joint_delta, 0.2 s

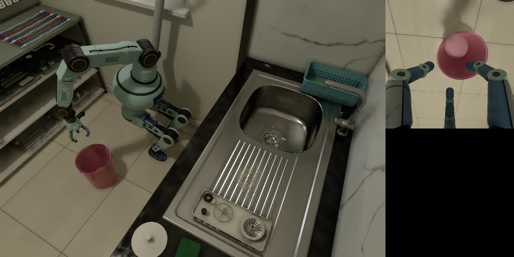R joints 122 74 93 30 23 -123, -334 -409 449, 0 0 -100, 88 -47 0, 69, tips 0 -43 147, 37 21 146, -37 22 146. Torso joints 54. Base. Camera 750 -1008 1714, -28 58 -77, 91 42 -1

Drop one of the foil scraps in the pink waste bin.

R499502498499499502501t500500499i501501500m500500500 T509 B500500500
